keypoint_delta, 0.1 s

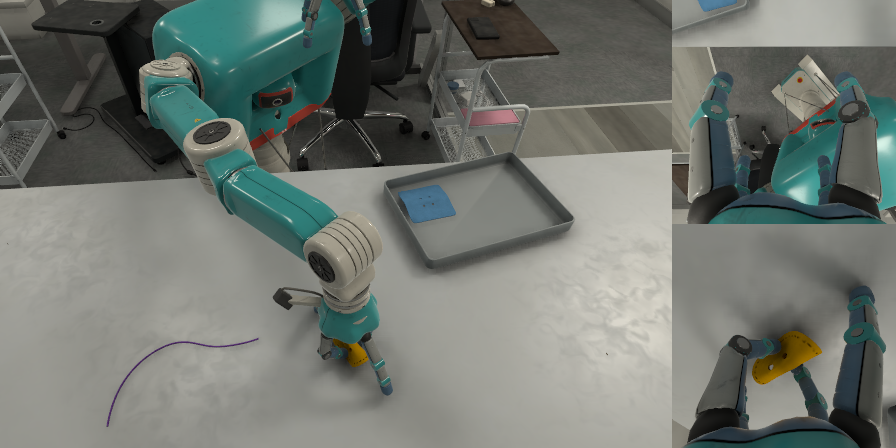R 14 611 314, 5 100 -5, 81 -1 59, 12, tips 0 -14 120, 84 0 118, 0 12 120, -80 0 120. L -6 359 813, 0 100 0, -65 0 -76, 126, tips 0 73 123, 73 0 123, 0 -73 123, -73 0 123. Camera 621, -1 74 68, 100 1 0

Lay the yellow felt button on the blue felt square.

R499498502496500497506499504t500497502i501500499m500504502r495500497 L500500499
